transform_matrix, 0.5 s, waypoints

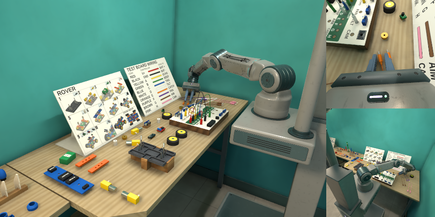R 592 -261 32, -14 70 -70, 98 19 -1, 22. Base. Camera -73 1168 609, 47 -80 -38, -85 -52 2
matrix: -0.126 0.982 -0.142 0.592 0.688 0.189 0.700 -0.261 0.715 -0.010 -0.700 0.032; gripper: 0.022
base: 0.000 0.000 0.000

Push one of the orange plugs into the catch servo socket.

matrix: -0.111 0.986 -0.127 0.589 0.691 0.168 0.703 -0.259 0.714 -0.010 -0.700 0.023
